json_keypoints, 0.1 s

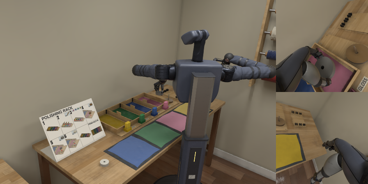R 420 -321 358, 0 0 -100, 100 0 0, 96, tips 15 -12 123, 21 106 124, 4 106 125, -13 107 122, -28 104 102. L 604 147 132, 0 0 -100, -92 -38 1, 65, tips 15 -5 125, 24 -85 125, 6 -85 125, -10 -42 56, -22 -42 51. Base. Camera -1539 505 1009, 92 -7 -38, -6 -100 4
{"right": {"points": [420.2, -320.6, 478.0, 362.2, -320.7, 358.0, 478.2, -320.6, 358.0], "thumb": [15.0, -12.0, 123.1], "index": [21.1, 105.7, 124.2], "middle": [4.0, 106.2, 125.3], "ring": [-12.5, 106.7, 121.6], "little": [-28.2, 104.4, 102.2]}, "left": {"points": [604.2, 147.7, 252.0, 564.4, 130.9, 132.3, 643.0, 163.6, 131.8], "thumb": [15.3, -4.9, 124.5], "index": [23.7, -85.0, 125.5], "middle": [6.1, -85.0, 125.5], "ring": [-9.9, -42.5, 55.8], "little": [-21.7, -42.0, 51.0]}, "base": [0.0, 0.0, 0.000]}

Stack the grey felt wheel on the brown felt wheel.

{"right": {"points": [419.7, -320.6, 477.7, 361.7, -320.6, 357.7, 477.7, -320.7, 357.7], "thumb": [14.9, -11.9, 123.1]}, "left": {"points": [635.7, 103.3, 252.7, 602.6, 91.4, 132.7, 668.6, 115.4, 132.7], "thumb": [17.1, -26.9, 123.5], "index": [22.8, -73.6, 125.0], "middle": [6.8, -75.2, 124.4], "ring": [-10.0, -42.4, 55.9], "little": [-21.1, -41.1, 51.5]}, "base": [0.2, 0.0, 0.000]}
